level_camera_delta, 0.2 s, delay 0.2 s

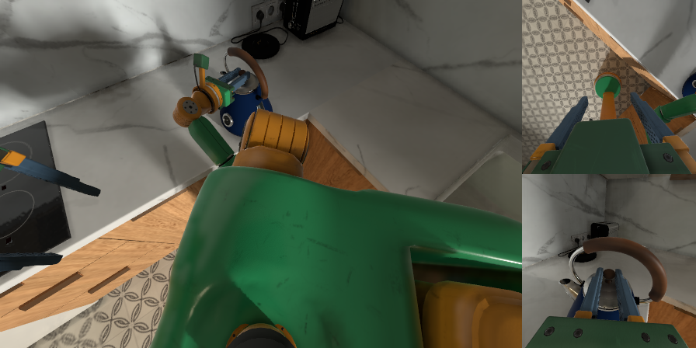R -56 352 477, 48 21 85, 87 1 -50, 22. L -261 242 36, 0 100 0, 19 0 98, 80. Camera 1425, 0 92 40, 100 0 0

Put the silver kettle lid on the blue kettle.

R500510499499500500478 L500500499
